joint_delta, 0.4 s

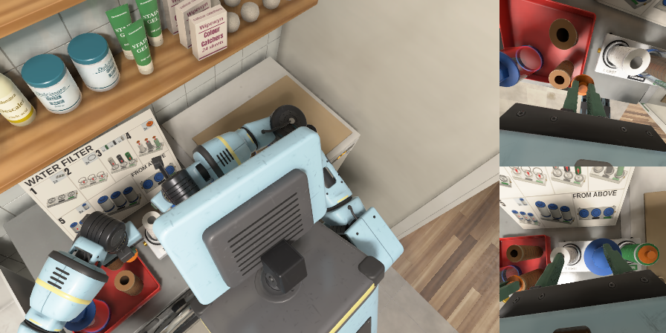R joints 136 9 -92 99 -96 84 -98, 496 47 229, 44 7 -89, 16 -99 0, 74. L joints 139 50 -98 116 108 -93 66, 432 222 204, 0 0 -100, 0 -100 0, 16. Torso joints 417. Base. Camera 85 157 1164, 31 -34 -89, -66 -75 6

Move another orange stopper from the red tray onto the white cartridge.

R499659509582563528438500 L505334503350524505508484 T499 B500500500
